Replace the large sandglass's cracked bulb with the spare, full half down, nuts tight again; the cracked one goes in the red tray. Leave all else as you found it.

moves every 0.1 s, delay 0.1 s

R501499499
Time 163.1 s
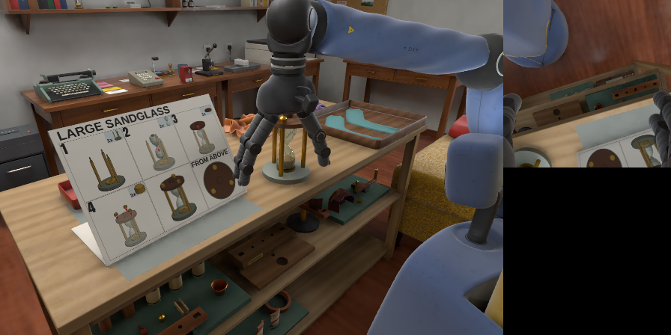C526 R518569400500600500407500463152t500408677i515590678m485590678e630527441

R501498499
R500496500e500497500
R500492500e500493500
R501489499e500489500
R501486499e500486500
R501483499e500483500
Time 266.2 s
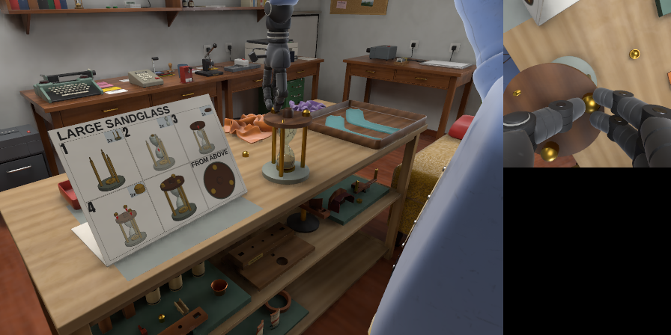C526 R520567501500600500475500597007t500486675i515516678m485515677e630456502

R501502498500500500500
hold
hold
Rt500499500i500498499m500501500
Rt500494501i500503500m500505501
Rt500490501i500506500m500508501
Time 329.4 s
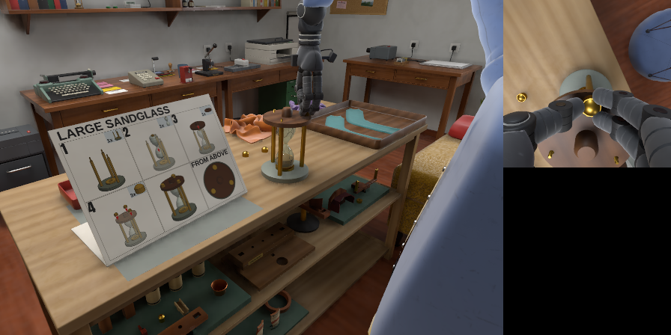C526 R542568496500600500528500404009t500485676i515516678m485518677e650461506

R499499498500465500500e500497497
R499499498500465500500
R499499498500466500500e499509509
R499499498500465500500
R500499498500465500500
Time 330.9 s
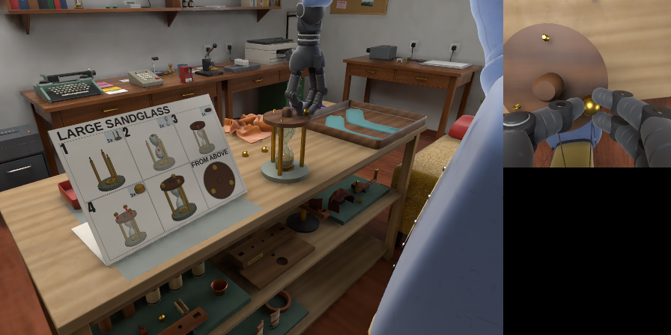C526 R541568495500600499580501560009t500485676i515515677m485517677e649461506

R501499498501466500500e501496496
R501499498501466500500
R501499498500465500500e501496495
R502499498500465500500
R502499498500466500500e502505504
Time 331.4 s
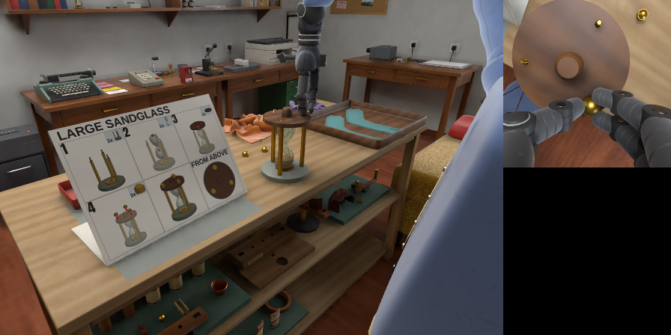C526 R541568494500600499527501596009t500485676i515515677m485517677e650459504

R501499498500469500500e501511511
R501499499500475500500
R501500499501484500500
R500500499501493500500t500520491i500484493m500484494
R500500499t500516493i500487495m500487495
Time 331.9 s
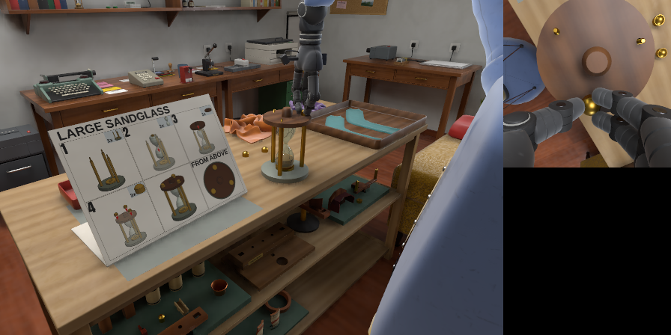C526 R542568494500600499478501597008t500486676i515515677m485517677e651460506

Rt500512495i500490496m500490496
Rt500508497i500493497m500493497
Rt500504499i500496499m500496499
Rt500501500i500499500m500499500
Rt500499500i500501500m500501500
Rt500498500i500502500m500502500
Rt500497499i500504499m500504499
Rt500494500i500506500m500506500
Rt500493500i500506500m500506500
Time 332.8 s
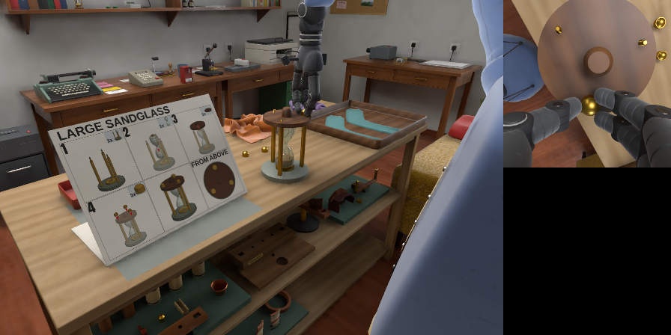C526 R542568494500600500476500597016t500481676i515518677m485521677e651460506

Rm500502501
R500498498t500498500m500499500
Rm500498500
R500496498m500499500
R500493499
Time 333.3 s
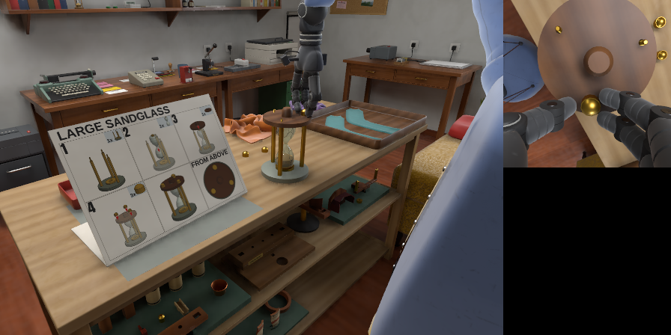C526 R542568494500600500476500597026t500476676i515523678m485523678e651460505

R500491499500506500500i500499500
R500492498500516500500
R499494498500528500500
R499497499500540499500e498505504
R498499499500547499500
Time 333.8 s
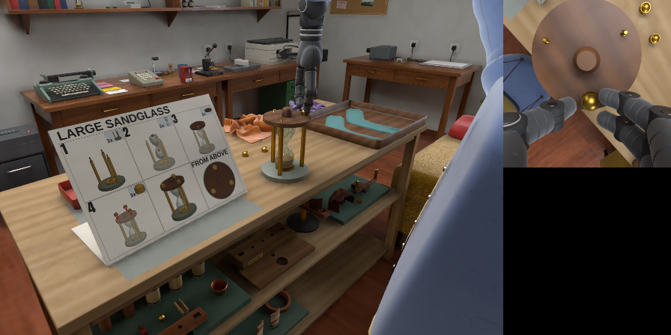C526 R542564494500600500507500600025t500476676i515523678m485523678e651461506

R498498499500549500500e498506506
R498498499500549500500
R499499500500550500500
R499500500500549500500e499507506
R499499500501549500500
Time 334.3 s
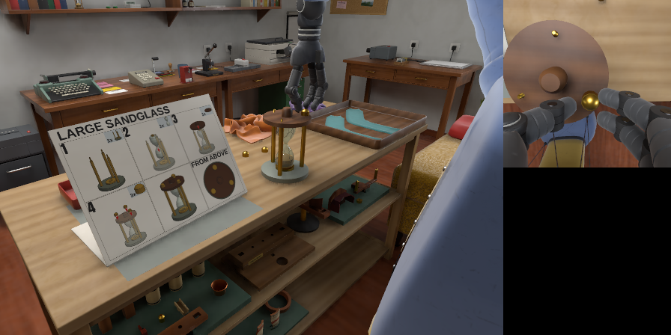C526 R541565495500600499583501555025t500476676i515523678m485523678e650464509

R500498499501549500500
R500498500500549500500e501508506
R500498501500550500500
R501498500500550500500e500506505
R501499499500549500500
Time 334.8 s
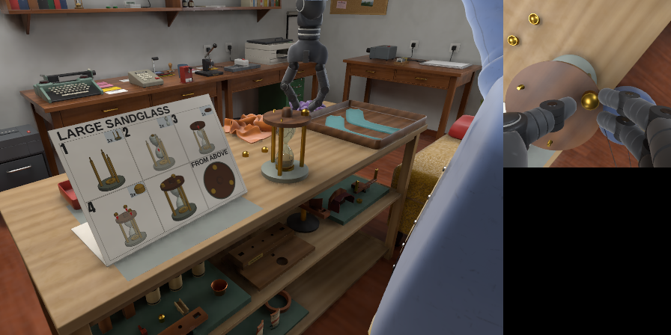C526 R541564496500600500594500467025t500476676i515523678m485523678e649466511

R501499499500549500500e501507505
R501499500500549500500
R501499500500548499500e502497497
R502499499500546499500e503491492
R502498498500546500500
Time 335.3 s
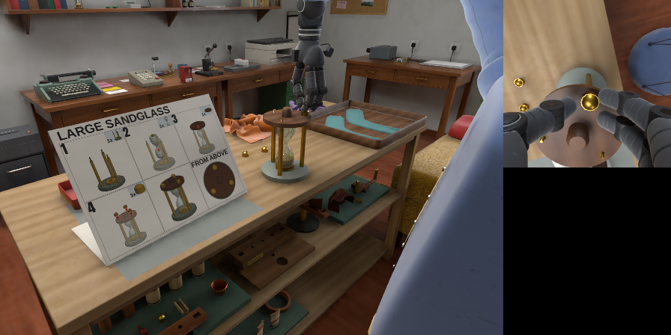C526 R542565496500600500532500405025t500476676i515523678m485523678e650468512

R502498499500547500500e503505504
R502499500500548500500
R501499498500548500500e501505504
R501499497500547500500
R501498497500546500500e501502501
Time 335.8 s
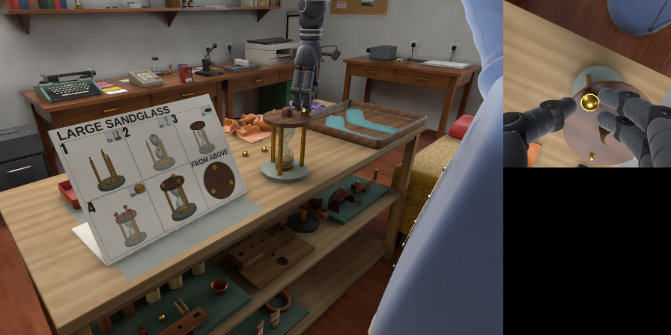C526 R543565496500600500448500415025t500476676i515523678m485523678e651468512

R501499498500546500500e503492493
R501499497500546500500
R501498497500547500500e501501501
R501499498500547500500
R500499498500547500500e500506504
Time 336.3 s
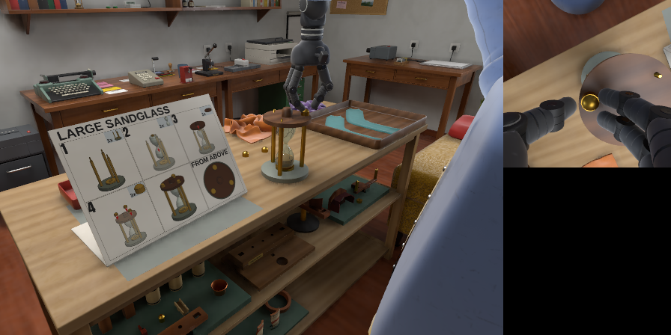C526 R543564495500600500401500485025t500476676i515523678m485523678e651467511

R500499497500547500500
R499498496500547500500e500506505
R499498497500544500500e500501501
R500499497500536500500e502492493
R500500498500524500500
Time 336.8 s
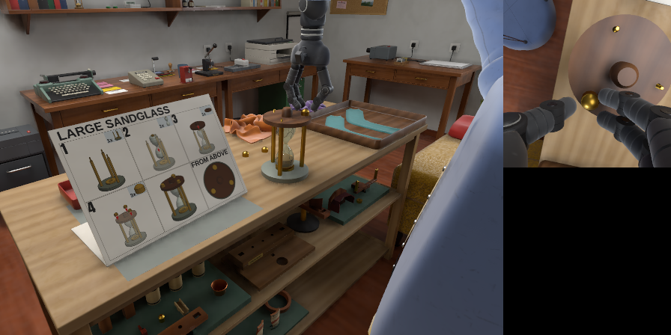C526 R543565495500600500422500563025t500476676i515523678m485523678e651468512

R500501498500512500500e502499499
R500505499
R500505499
R500504498
R500503498
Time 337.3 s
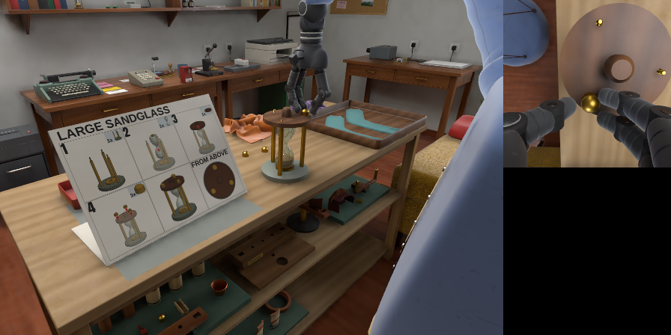C526 R543567494501600499434501575025t500476676i515523678m485523678e651466511

hold
R500500498
hold
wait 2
Rt500504500i500496500m500495500
hold
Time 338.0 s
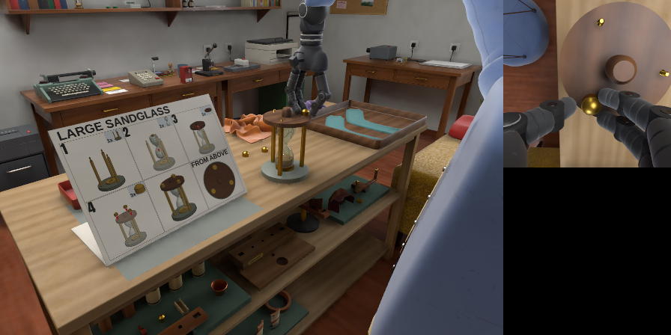C526 R543568494500600500434501575025t500476676i515523678m485523678e650467511

Rt500504500
Rt500504500i500501500m500501500
Rt500504500i500502500m500501500
Rt500504500
Rt500501500
Rt500503499i500496499m500495499
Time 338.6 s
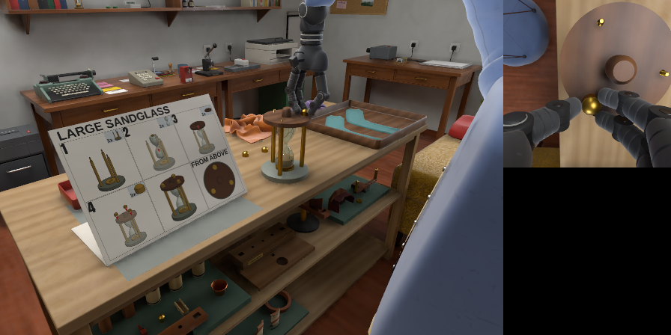C526 R543568494500600500434501575017t500483676i515523678m485521678e651467511

R499499499t500507497i500492498m500492497
Ri500493498m500493498
Rt500508497m500493498
hold
Rt500509497i500494499m500493498
Rt500509496i500494498
Rt500510496m500492497
R500499499501497500500
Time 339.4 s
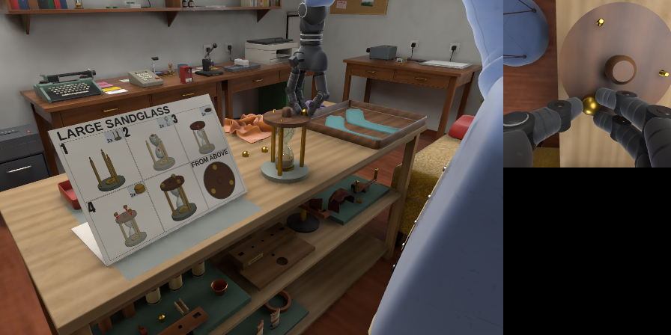C526 R543568494500600499434501575013t500484676i515519678m485519678e650467511

R500499499501490500500
R501498499500481500500t500511496i500493498e503499499
R501498500500472500500i500493498m500491497
R500498500500466500500t500511495i500492498m500491497e503498498
R500499500500463500500t500510496i500493498
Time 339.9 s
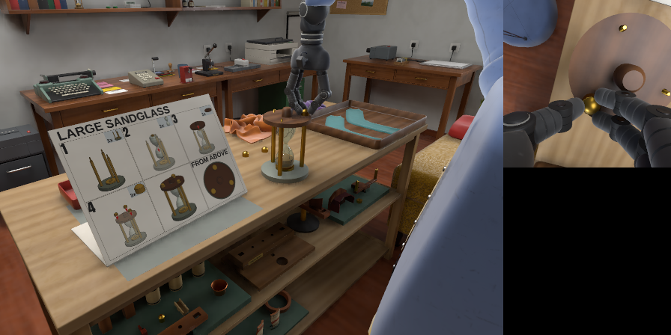C526 R543567495500600500413500549010t500485675i515518677m485517677e651466510

R500499500500463500500t500506498i500497499m500495499e502498498
R500499500500463500500t500502499i500501500m500499500
R499500500500463500500e501498498
R499500500500463500500
R499500500501463500500e502497498
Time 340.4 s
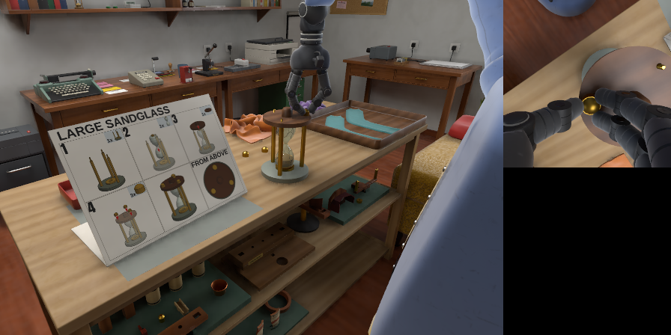C526 R543567495500600500402500482011t500484676i515518677m485517678e651464509

R499500500501463500500i500499500
R500499499500463500500e501498498
R499500499500462500500
R499499499500463500500e501497497
R499499499500463500500
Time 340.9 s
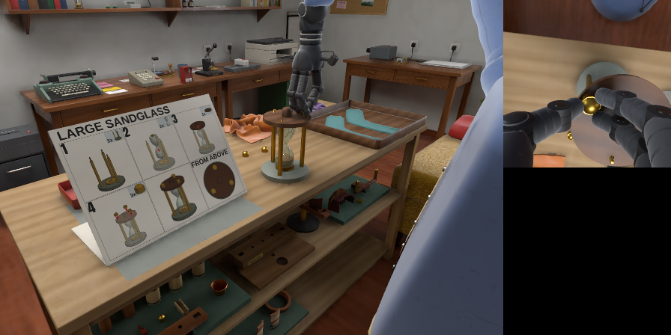C526 R543567496500600500436500423011t500484676i515519677m485517677e651462507

R498499499500463500500e500496497
R498500499500462500500
R498500498500463500500
R498499498500463500500e500497498
R498499498500463500500e500506506
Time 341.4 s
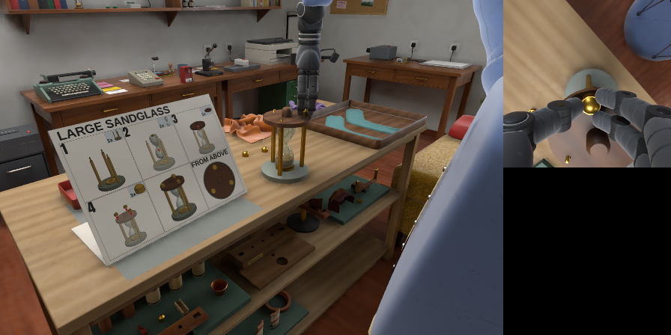C526 R542567496500600500500500400011t500484675i515519677m485517677e650459505

R498500497501463500500
R499500498500463500500
R499500497500463500500
R499500497500463501500
R499500497500463500500
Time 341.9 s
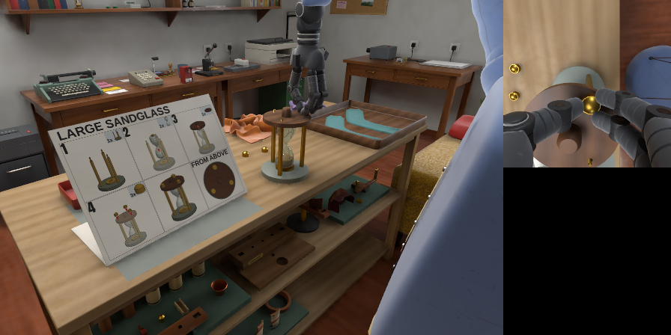C526 R541567496500600500564500423011t500485675i515519677m485517677e649460505

R499500497500463500500e500496497
R499500497500463500500e501501501
R500500497500463500500e501511510
R500500498500463500500
R500500498500463500500
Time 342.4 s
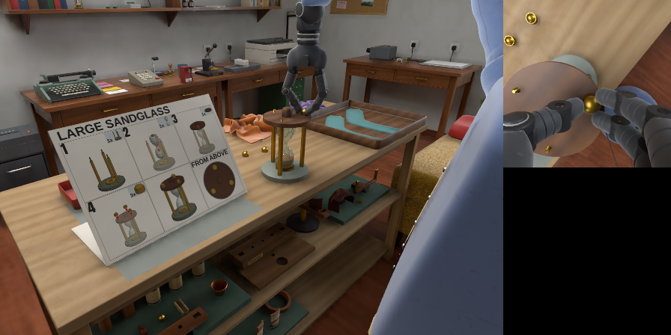C526 R541567495500600500598500482011t500485675i515519678m485517677e649460505

R501499497500463500500
R501499497500463500500e502497497
R501500498500463500500
R501500498500463500500
R501500498500463500500e502508507
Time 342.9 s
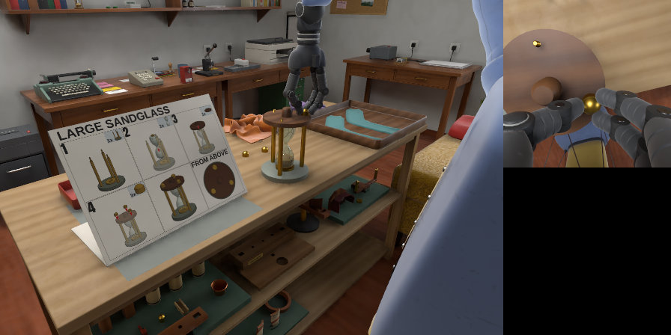C526 R541567495500600499587500549011t500485675i515519678m485517677e649459504

R501500498500463501500
R501500498500463500500t500502500i500497499
R501499498501462500500
R501500499501462500500
R502500499500463500500
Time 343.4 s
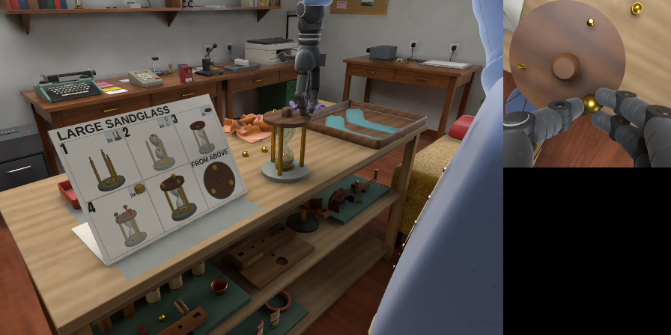C526 R541567494500600500535500594011t500485676i515519677m485517677e650460505

R501500500500463500500
R501500500500466500500e502497498
R501500499500473500500
R500500499500482500500
R500500499500491500500
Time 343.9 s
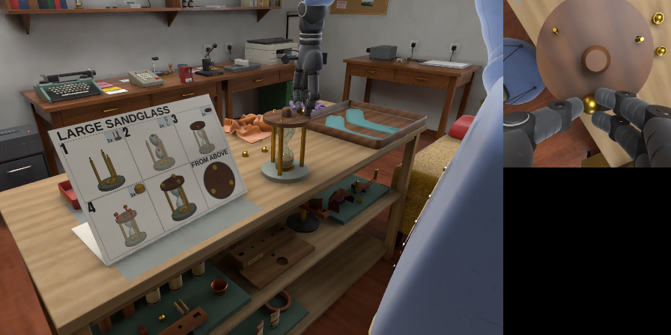C526 R542567494500600500477501597011t500484676i515518677m485517677e650458503

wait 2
Rt500503499i500499500
Rt500501500m500499500
Rt500499500i500501500m500501500
Rt500498500i500502500m500502500
Rt500497500i500504500m500504500
Rt500496500i500505500m500505500
Ri500502500
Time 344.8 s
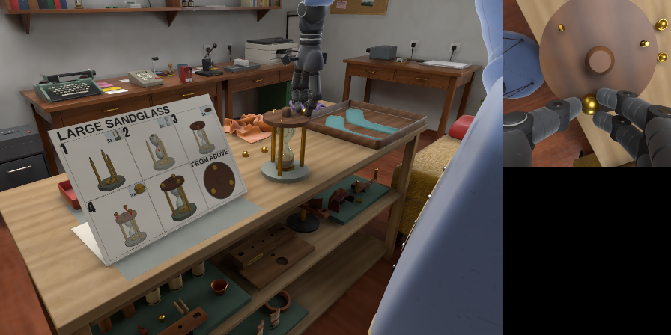C526 R542567494500600499473501596016t500482676i515521677m485519677e651458503

Rt500497500i500499500m500502500
Rt500496500i500499500
R500498499
R500497499i500501501m500501501
R500495499
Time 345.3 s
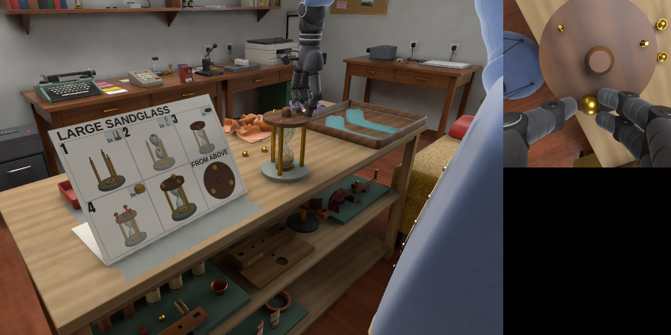C526 R542567494500600499473501596023t500476676i515522677m485522677e651458503

R500493499500501500500
R500492498500509500500
R500492498501519500500e502500500
R499495499501532500500
R498497499500542500500e499505505
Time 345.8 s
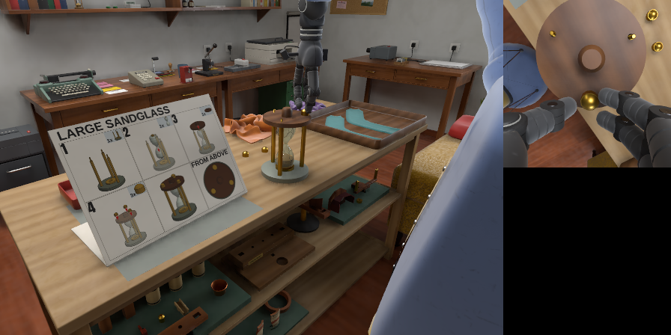C526 R542564494500600500493500600025t500476676i515523678m485523678e651457502

R498499499500546500500
R498499499500549500500
R499499499500549500500e500508507
R499499499500549500500
R499498499500549500500e499507506
